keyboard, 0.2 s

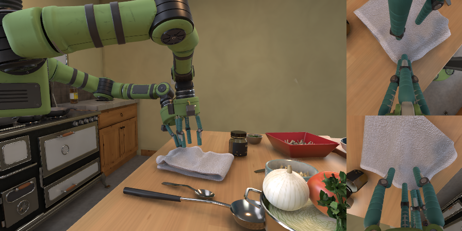R 58 200 724, 12 99 -7, -81 6 -58, 46. L 23 225 794, 25 79 -56, -63 -31 -71, 5. Camera 271, 0 15 99, 100 0 0

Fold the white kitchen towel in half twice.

R> f6 w6 L> f8 z2
